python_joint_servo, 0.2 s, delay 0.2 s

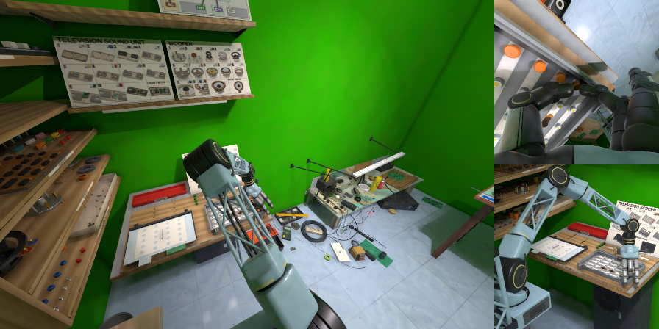R joints -18 55 -44 95 27 55 111, 696 -193 30, -23 -17 -96, -78 -56 29, 8, tips 0 -17 158, 30 100 175, 0 14 161, -30 100 174. Torso joints 505. Base. Camera 22 167 838, 77 -34 -54, -40 -91 0
arm.servo_j([-0.306, 0.962, -0.767, 1.650, 0.475, 0.959, 1.930])
arm.gripper.move(0.008)
arm.move_thumb(0.000, -0.017, 0.158)
arm.move_index(0.030, 0.100, 0.175)
arm.move_middle(0.000, 0.014, 0.161)
arm.move_ring(-0.030, 0.100, 0.174)
torso.move(0.505)
base.move(0.000, 0.000, 0.000)

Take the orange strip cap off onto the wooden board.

arm.servo_j([-0.310, 0.947, -0.778, 1.646, 0.464, 0.978, 1.932])
arm.gripper.move(0.000)
arm.move_thumb(0.000, -0.006, 0.152)
arm.move_index(0.030, 0.098, 0.175)
arm.move_middle(0.000, -0.003, 0.150)
arm.move_ring(-0.030, 0.096, 0.176)
